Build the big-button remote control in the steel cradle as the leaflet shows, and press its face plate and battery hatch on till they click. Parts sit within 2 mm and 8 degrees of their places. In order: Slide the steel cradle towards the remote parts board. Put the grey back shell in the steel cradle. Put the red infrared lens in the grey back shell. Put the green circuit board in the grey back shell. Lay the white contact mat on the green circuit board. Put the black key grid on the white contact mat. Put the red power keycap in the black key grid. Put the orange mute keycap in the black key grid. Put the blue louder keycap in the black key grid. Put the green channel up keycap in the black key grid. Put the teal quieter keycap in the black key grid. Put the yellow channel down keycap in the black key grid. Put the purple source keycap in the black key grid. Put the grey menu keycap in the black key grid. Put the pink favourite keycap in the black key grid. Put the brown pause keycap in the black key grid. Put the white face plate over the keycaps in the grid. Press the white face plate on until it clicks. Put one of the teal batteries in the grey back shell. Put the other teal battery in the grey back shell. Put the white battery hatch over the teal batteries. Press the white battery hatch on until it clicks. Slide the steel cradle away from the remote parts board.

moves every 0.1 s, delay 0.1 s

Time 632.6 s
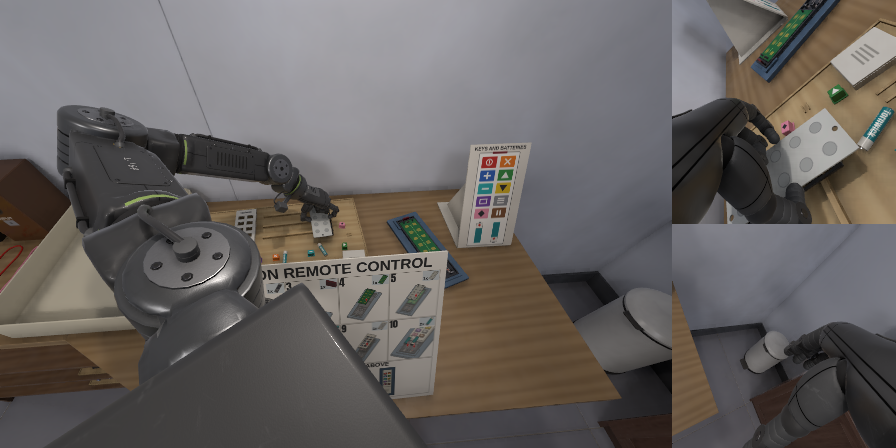C550 R615554268500600500580500560080t513490603i518589604m503589605r489590602l476588586e606521179 L491637373500600498402500481028t513487591i513431592m505462553r492465548l482465543e419552332 E553549

L537498492499497499500
L537497493499497499500
L536498492499497500500
L536498493500497500500
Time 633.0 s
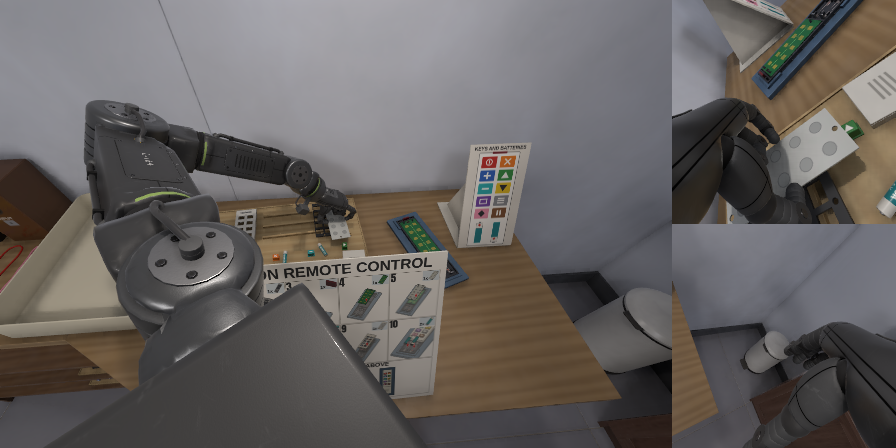C550 R615554268500600500580500560080t513490603i518589604m503589605r489590602l476588586e606521179 L502637371501600497403500478028t513487591i513431592m505462553r492464547l482465543e425553337 E553549

L536498493500497500500
L537498493500497499500
L538498492499497499500
L539498492499497499500
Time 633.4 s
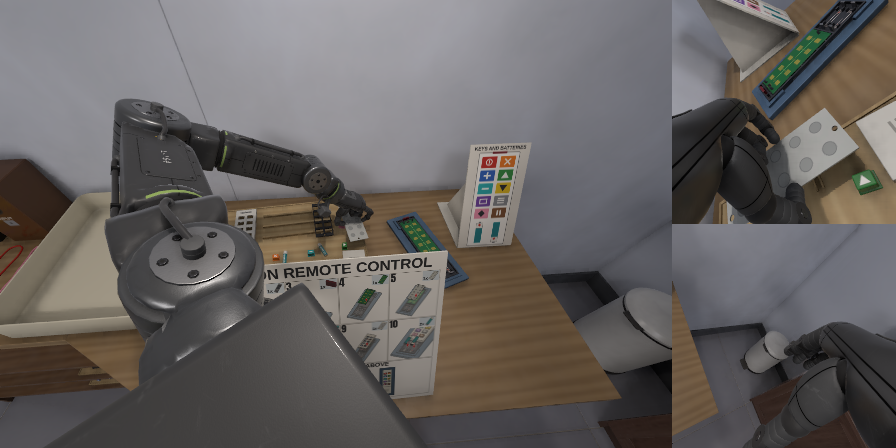C550 R615554268500600500580500560080t513490603i518589604m503589605r489590602l476588586e606521179 L515636369501600496403500474028t513487591i513431592m505462553r492464547l482465543e433555342 E553549

L541498492499497499500
L542498492500497499500
L543498491500496500500
L544498491500496500500
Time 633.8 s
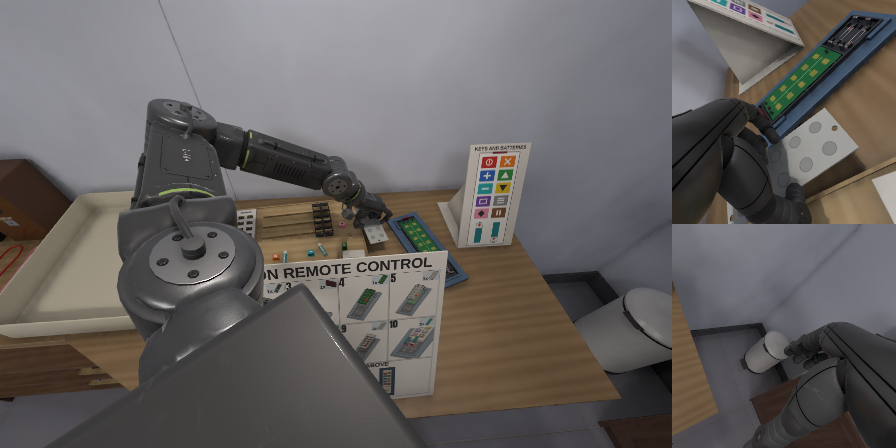C550 R615554268500600500580500560080t513490603i518589604m503589605r489590602l476588586e606521178 L526636367501600495404500472028t513487591i513431592m505462553r492464547l482465543e439556345 E553549

L545497491499496499500
L546497491499496499500e538505512
L546497491499496499500
L545498491
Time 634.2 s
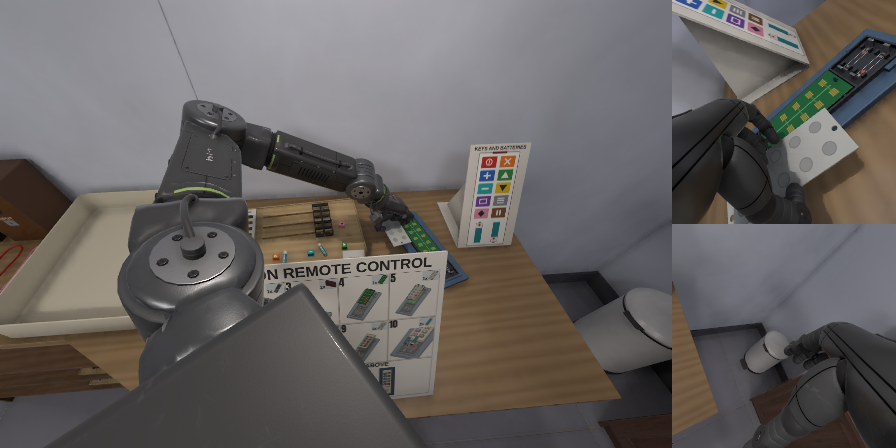C550 R615554268500600500580500560080t513490603i518589604m503589605r489590602l476588586e605521178 L540636364502600494405500468028t513487591i513431592m505462553r492464547l482465543e449559349 E553549

L545499491500497499500
L543502492500497499500
L534508493499497499500
L523513495
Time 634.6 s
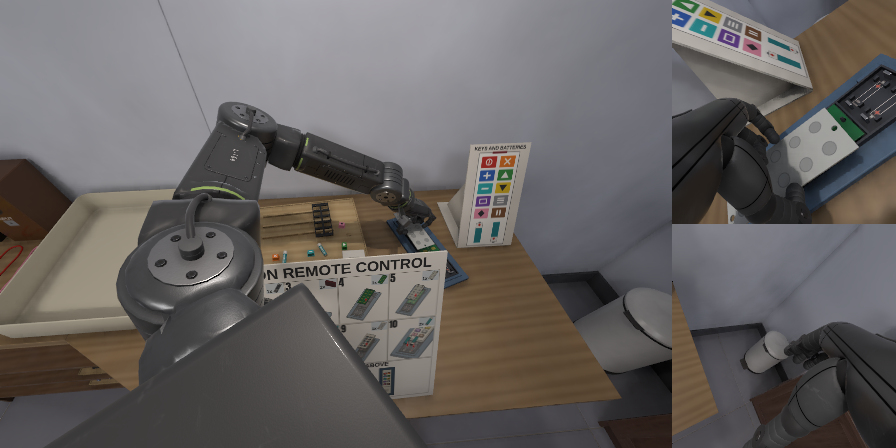C550 R615554268500600500580500560080t513490603i518589604m503589605r489590602l476588586e605521178 L554636362502600493407500464028t513487591i513431592m505462553r492464547l482465543e461561352 E553549

L512512497
L505507498
hold
hold
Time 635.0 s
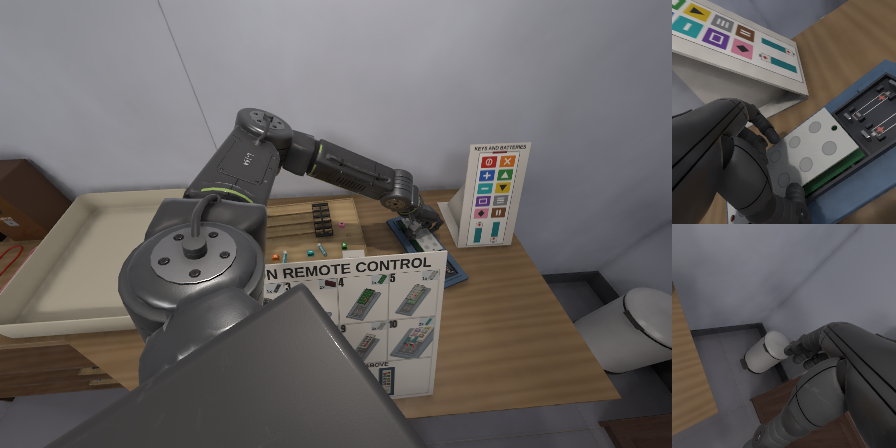C550 R615554268500600500580500560080t513490603i518589604m503589605r489590602l476588586e605521178 L558640361503600492407500463028t513487591i513431592m505462553r492464547l482465543e467563352 E553549

hold
L499500499501499500500
L499501500501499499500
L499503500
L499504499
